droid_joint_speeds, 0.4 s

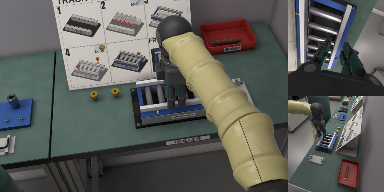R joints 117 34 77 107 112 86 -78, 672 -42 932, 0 0 -100, -53 -85 0, 36. Torso joints 431. Camera 219 -543 1700, 38 55 -74, 77 -63 -7

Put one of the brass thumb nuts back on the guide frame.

[0.06, -0.13, 0.06, 0.01, 0.09, 0.00, 0.14, 0.62, 0.000]
